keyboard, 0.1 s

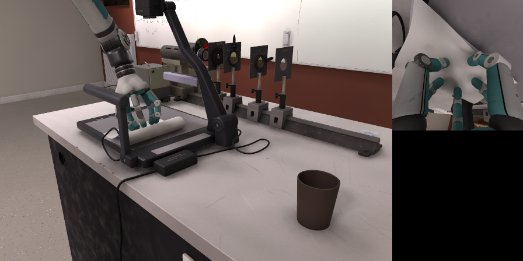R -167 310 915, 31 92 -25, 85 -15 50, 59, tips 0 -38 147, 40 -13 146, 22 30 147, -22 30 147, -36 -12 147. Camera 379, -1 35 94, 100 2 0

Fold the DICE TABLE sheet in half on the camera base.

> d1 s1 z8 thumb 0 -4 0 index 3 -1 0 middle 2 3 0 ring -1 2 0 little -4 0 0
